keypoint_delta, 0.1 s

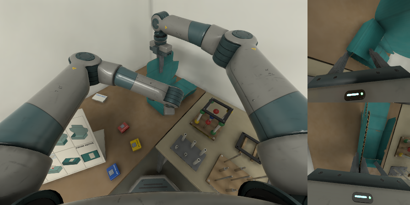R 41 415 614, 3 100 -2, 68 -4 -73, 2. L 72 541 428, -1 85 52, -2 -52 85, 83. Base. Head -2 50. Camera 628, 0 77 64, 100 0 0

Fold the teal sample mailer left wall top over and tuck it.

R502508502502500491495500498 L494502512516513488502500491
